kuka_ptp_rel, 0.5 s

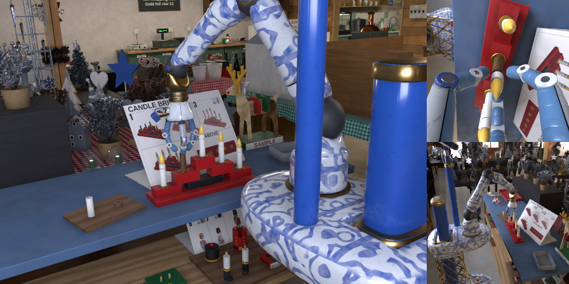R joints -21 26 1 104 0 51 41, 473 171 157, -2 0 -100, 95 -31 -2, 30, tips 0 -23 146, 20 11 146, -20 11 147. Torso joints 593. Base. Camera -634 700 547, 83 -48 -29, -51 -86 -3

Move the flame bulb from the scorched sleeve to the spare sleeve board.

PTP_REL {A1 -11.24, A2 0.54, A3 -13.99, A4 0.07, A5 7.76, A6 0.24, A7 57.81}
GRIP(29.1)
